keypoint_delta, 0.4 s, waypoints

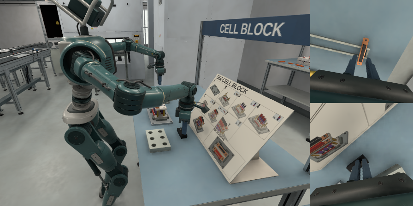R 137 451 665, 0 100 0, -27 0 -96, 8. L 34 400 1251, 0 100 0, -20 0 98, 28. Base. Camera 484, 0 42 91, 100 1 0

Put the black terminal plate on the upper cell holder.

R500500500498500492502500507 L502555503502500501500500501 B500500500
